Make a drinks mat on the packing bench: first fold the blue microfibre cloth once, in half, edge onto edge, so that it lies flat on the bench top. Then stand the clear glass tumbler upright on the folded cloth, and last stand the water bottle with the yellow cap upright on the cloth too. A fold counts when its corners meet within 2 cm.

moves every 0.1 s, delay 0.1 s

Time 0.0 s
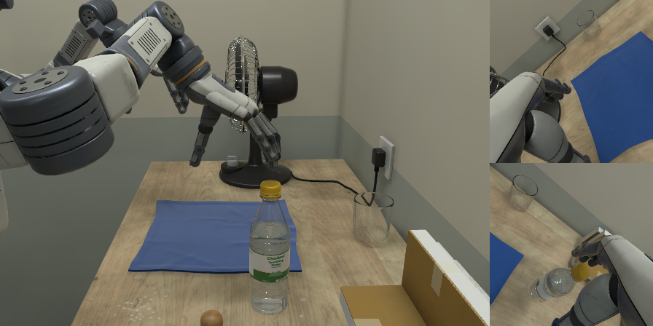C519 R496559420500600500600500504096t515488623i521606624m504606625r487607622l472604602e459526353 L452554493500600500400500497096t515512623i521394624m504394625r487393622l472396602e384549521

hold
Lm500502500
Li498500500m500519499r500511501l500502501
Li496500500m500544485r500542494l502524507
Li495500500m502555462r502563467l506554496
Lm502541456r503551448l507561468
Li498500500m502517469r502523457l505538455
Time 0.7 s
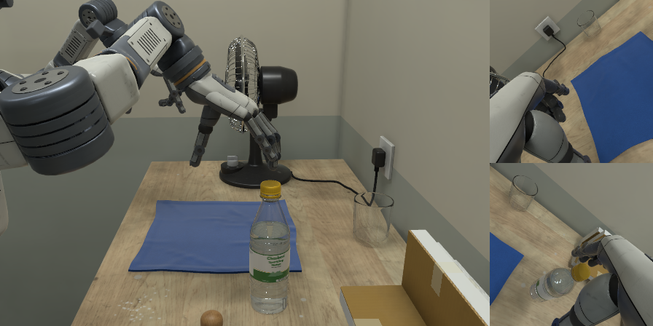C519 R496559420500600500600500504096t515488623i521606624m504606625r487607622l472604602e459526353 L452554493500600500400500497076t515512623i517395624m505448599r488450602l476438605e384549521

Ll501511465
Lm500501494l500500486
Lm500500496r500500498l500498495
Rm500498500 Lr500500498l500499497
Ri498500500m500481499r500489501l500498501 Lr500500498
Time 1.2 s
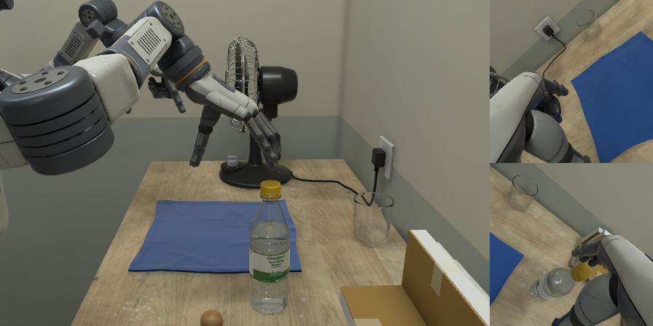C519 R496559420500600500600500504096t515488623i521606624m504606625r487607622l472604602e459526353 L452554493500600500400500497072t515512623i515395624m506456575r490461570l478461562e384549521

Ri496500500m500456485r500458494l502476507 Lr500500498l501500499
Ri495500500m502445462r502437467l506446496 Ll501500499
Rm502459456r503450448l507439468 Lr500500499
Ri498500500m502483469r502477457l505462455 Lr500499499
Rl501489465
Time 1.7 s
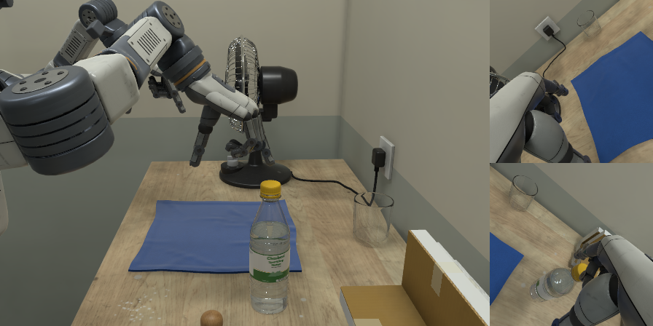C519 R496559420500600500600500504072t515488623i516604624m506545585r490540580l478541586e459526353 L452554493500600500400500497072t515512623i515394624m506456575r490461567l479461560e384549521

Rm500499494l500500486 Lr500499499
Rt500501500i500499500m500500496r500501495l500501494 Lt500499500i500501500
R498499497501499504500t500512501i500489501 L501501500500500499500t500488501i500511501
R496498493502499509500t500514501i500488501 L503502500499499498500t500488501i500512501
R491498487503498517500t500515501i500485501 L505505499497497496500t500485501i500515501
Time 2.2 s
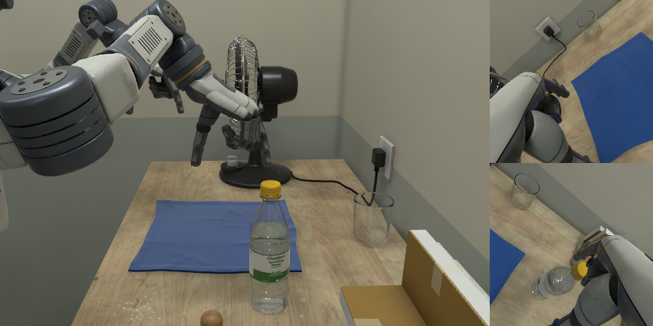C519 R495559419496600501600504505061t515495624i516598625m506544575r490540567l478539560e459527352 L452555493501600499400501497061t515505624i515402625m506456575r490460566l479461560e384549521

R485500483506496525500t500513500i500486500 L507507499496496494500t500487500i500514500
R479498481513494532500t500513500i500487500 L510509499495496492500t500487500i500513500
R473494483521492536500t500503500i500499500 L513511498495495490500t500493500i500506500
R473486487527493536500t500511499i500491499m500500498r500500498l501500498 L514513499494494490500t500490500i500509500m500500498r500500499l500500499
R477477491532497534500t500503500i500495500m500500499r500500499l501500500 L515513499493493490500t500497500i500504500m500500499l500501500
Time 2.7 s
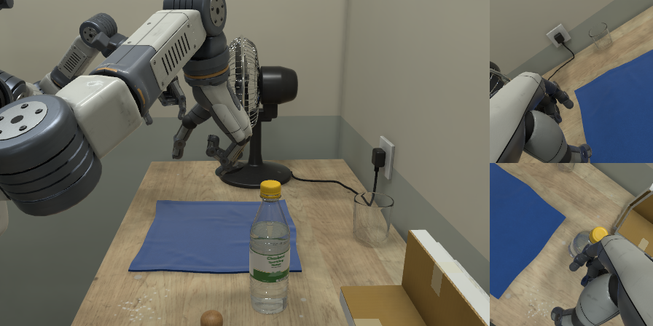C519 R482556411445581520583551522037t515511624i516583625m506544575r490540566l478539560e458532344 L458559491515598491402514488035t515488624i516420625m506456575r490460566l479461560e380556519

R483469496534503532500t500503500r500500501 L515512500493493491500t500497500
R489464499533508532500t500505500i500494500r500500501l500500501 L515512499493493492500t500495499i500506499
R497461503530513532500t501517497i501484497m500500498r500500497l500500498 L516513500493493492500t501485497i501516497m500500498r500500497l500499498
R503461507525516533500t500505500i500495500m500499500r500500499l500500499 L516513500493493492500t500501500i500498500m500500501r500500501l500499500
R508462511521517535500t499495501i499507501m500500501r500500501l500500501 L516513501493493493500t499505501i499493501r500500501
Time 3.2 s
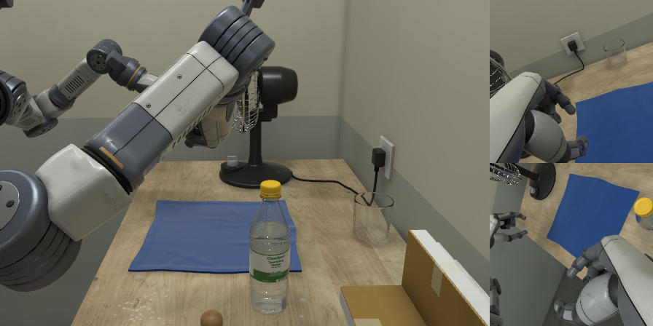C519 R475535412421514560551569551015t516526623i516566624m506544572r490540565l479539559e454546335 L468566491532593481407527473016t516475623i516434624m506456572r490460564l478461558e376564516

R512463513518517538500r500500502l500500501 L517513501493492494500
R516466515515515540500t500494500 L518512501492492495500e501501500
R518468516514513542500 L518512501492492495500t500501500
R520471517513510543500 L518512502493491496500
R521473517513508545500 L519511503493491497500
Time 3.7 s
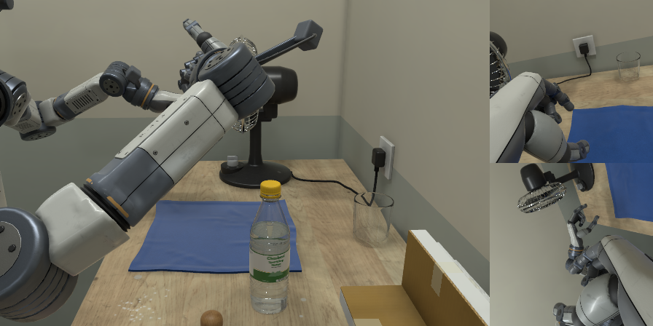C519 R484513420457446572512576564028t515517624i515577626m506544574r490540566l478539560e453554335 L478572491544586473416530456029t515483624i515424625m506456574r490460566l478460559e376566515

R523477517513505545500 L520510503493491498500
R524480518513503545500 L519510503493491499500
R526483518514501547500 L520510503493491500500
R527486517516500547500 L520510504494490501500
R528492517517499547500 L520509504494490502500e522483507
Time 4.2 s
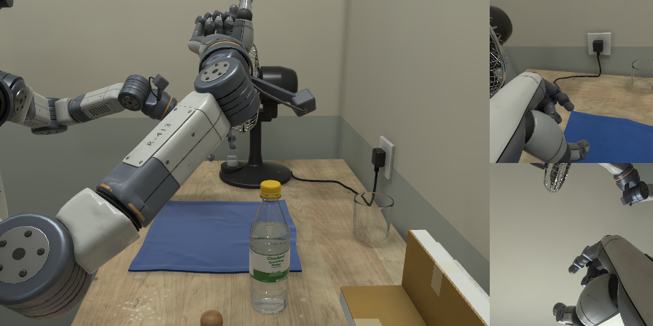C519 R500500429523421556460545580028t515517624i515577626m506544574r490540566l478539560e454558341 L489578492550581470425524438029t515483624i515424625m506456574r490460566l478460559e383564517

R529497517517498545500 L519508505494490503500
R531503518517498546500 L520508506495489504500
R532510518517499544500 L519508506496489505500
R532518518516501543500 L519507505496489506500
R530526519513503542500 L519507505497490506500
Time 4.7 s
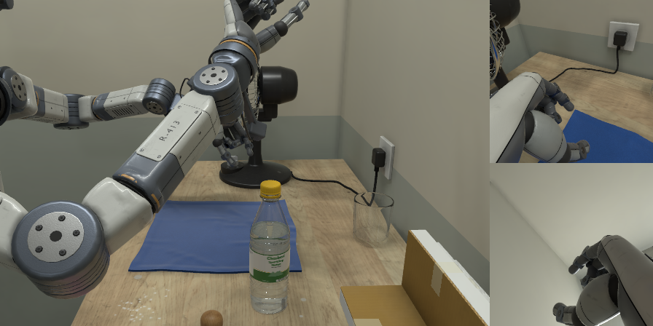C519 R518503438580452536448476582028t515517624i515577626m506544574r490540566l478539560e456559351 L499582496550582473438512423029t515483624i515424625m506456574r490460566l478460559e397562517

R528535519510505540500 L519506505498489507500
R526543518507506538500 L518505506499489508500
R523551516503507536500 L518504506499489508500
R518556514499508534500e502494516 L517504506500489508500
R512560511495509532500 L517503506501489508500
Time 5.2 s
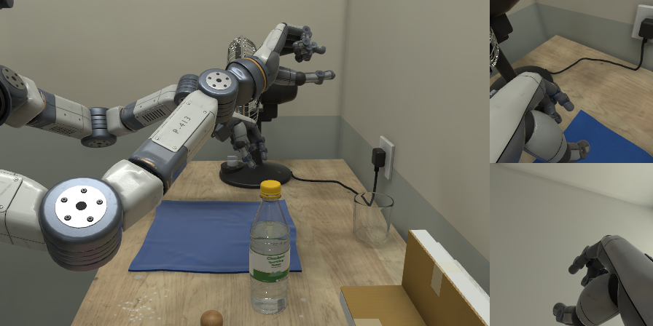C519 R533528448596515524489441580028t515517624i515577626m506544574r490540566l478539560e458557361 L509585499542588479454501411029t515483624i515424625m506456574r490460566l478460559e415569509

R506563509491508531500 L517503507501489509500
R500563506488507530500 L516503507501489510500
R494564502485506529500 L516502507502489510500
R488560500484503527500e501486512 L515501507503489509500
R484555497484501525500e503478510 L514501507504490509500
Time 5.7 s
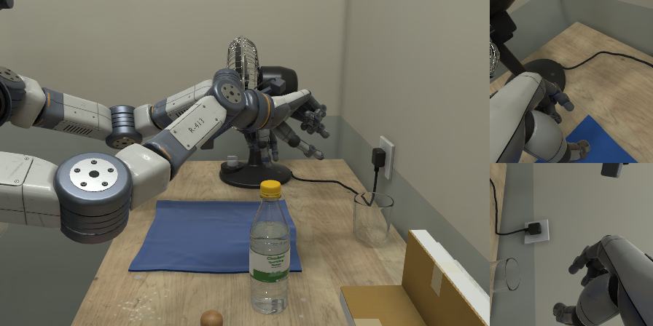C519 R533565451574567502529465589028t515517624i515577626m506544574r490540566l478539560e459553369 L518587504529595489473497404029t515483624i515424625m506456574r490460566l478460559e433566498

R483545494485499522500e502477507 L512501506504491508500
R483536494487498519500e501480509 L510501504503493506500
R486526495490498515500e499489509 L507501503502495505500
R489518496493498510500e499496506 L505500503502496503500
R493510498496499506500e499501505 L503500502501498502500
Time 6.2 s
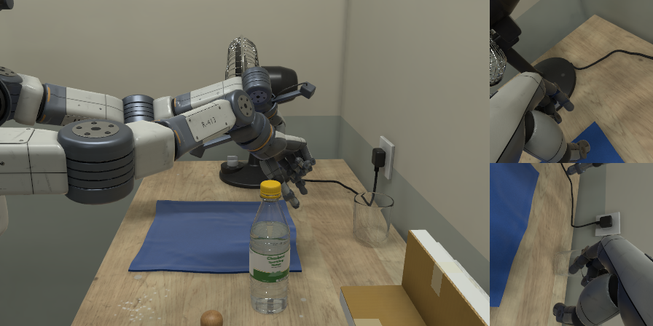C519 R524586447548586483534499594028t515517624i515577626m506544574r490540566l478539560e459544374 L523587507517598497487500401029t515483624i515424625m506456574r490460566l478460559e444559488

R497503499e499501501
hold
hold
hold
R500502500 L500502500
R500509500e500508500 L500508500e500508501
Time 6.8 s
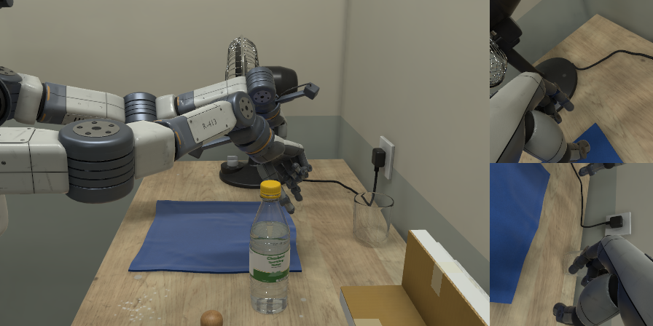C519 R522588446545587482533503594028t515517624i515577626m506544574r490540566l478539560e459544375 L523587507516599498488500401029t515483624i515424625m506456574r490460566l478460559e446557487

R500517500e500517500 L500517500e500517501
R501523500e500523500 L500523500e499523501
R501526500e500525500 L500527500e499525500
R500527500e500525500 L500527500e499525500
R499525500e500524500 L500525500e499524500
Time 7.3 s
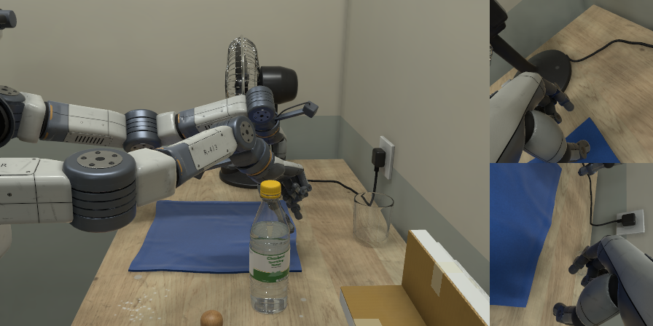C519 R522599446545587482533503594028t515517624i515577626m506544574r490540566l478539560e459553375 L523599507517599498488500401029t515483624i515424625m506456574r490460566l478460559e446566487

R499522500e500522500 L500521500e500522500
R500521500e500521500 L499520500e500522500
R500517500e500520500 L500517500e500520500
R500510500e500513500 L500510500e501513500
L500503500
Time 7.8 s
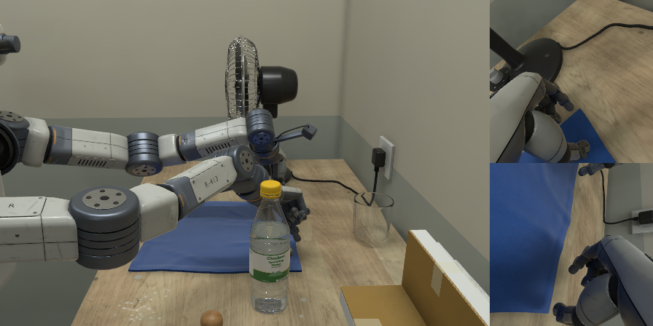C519 R522610447545587482533503594028t515517624i515577626m506544574r490540566l478539560e459565375 L523609507516599498488500401029t515483624i515424625m506456574r490460566l478460559e446578487

hold
hold
hold
hold
R500504500500499500500 L499504500
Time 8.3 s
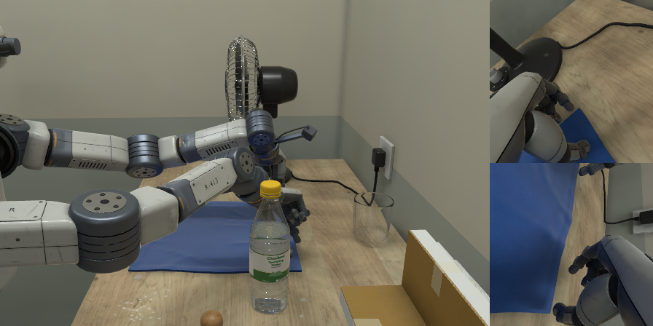C519 R522610446545587482533503594028t515517624i515577626m506544574r490540566l478539560e459566375 L523610507516599498488500401029t515483624i515424625m506456574r490460566l478460559e446579487

R499511501500497500500 L498511500501499500500
R499515501501496500500 L498515501
R500515500501496500500 L499516500
R501512499 L500513500
R502509499500499500500 L500511500
